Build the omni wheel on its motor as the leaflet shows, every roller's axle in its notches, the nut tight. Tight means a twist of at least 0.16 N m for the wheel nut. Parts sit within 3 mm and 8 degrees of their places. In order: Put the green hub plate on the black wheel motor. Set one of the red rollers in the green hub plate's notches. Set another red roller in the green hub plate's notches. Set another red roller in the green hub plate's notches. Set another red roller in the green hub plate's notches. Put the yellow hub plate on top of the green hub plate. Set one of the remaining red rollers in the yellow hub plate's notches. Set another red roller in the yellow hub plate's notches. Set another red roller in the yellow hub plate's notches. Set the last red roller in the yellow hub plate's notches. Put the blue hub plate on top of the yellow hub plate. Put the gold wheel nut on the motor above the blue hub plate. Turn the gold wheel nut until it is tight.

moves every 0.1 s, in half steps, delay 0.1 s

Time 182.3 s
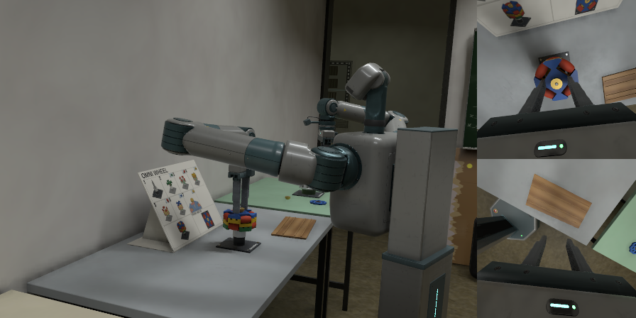C507 R591567735500600500504500600052e670515762 L504595668500600500544500590060e456523598

L500494497e500490497
L502484496e502486499
L506466491
L511446482
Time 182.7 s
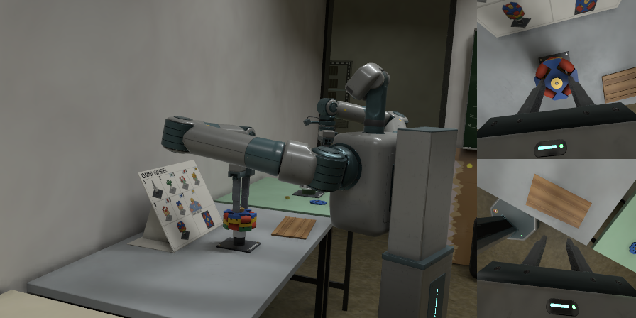C507 R591567735500600500504500600052e670515762 L504593668500600500544500590060e457521598

L518428467
L526416454
L530416446
L530426446e508450467
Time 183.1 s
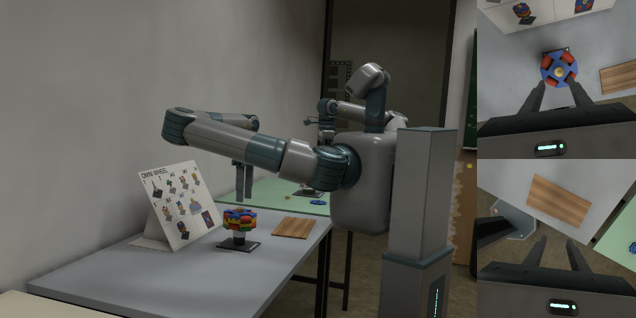C507 R591567735500600500504500600052e670515762 L507582663500600501544500590060e457515595

L525442457
L519460469
L510476480
hold
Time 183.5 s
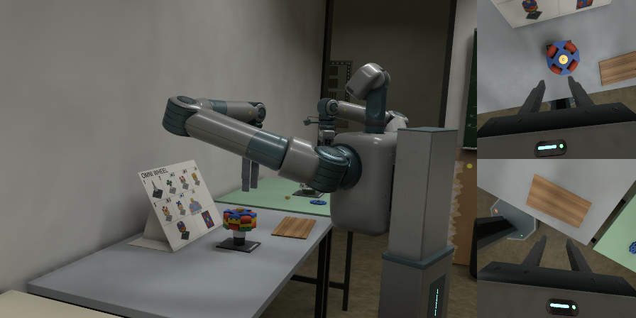C507 R591567735500600500504500600052e670515762 L512572656500600501544500590060e458507590

hold
hold
hold
hold
